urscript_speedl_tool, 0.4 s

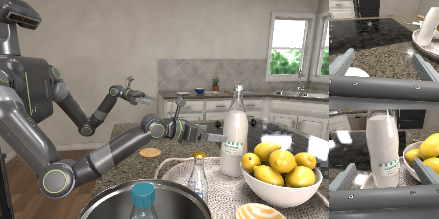R 159 218 659, 92 21 34, 35 0 -94, 108. L -69 180 1080, 94 21 -28, -29 0 -96, 110. Camera 1308, 0 21 98, 100 0 0

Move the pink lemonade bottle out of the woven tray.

speedl(in_tool([0.001, 0.000, 0.021, 0.00, 0.00, 0.00]), a=5) # right
rq_move(5) # right
speedl(in_tool([0.000, 0.000, 0.001, 0.00, 0.00, 0.00]), a=5) # left
rq_move(0) # left
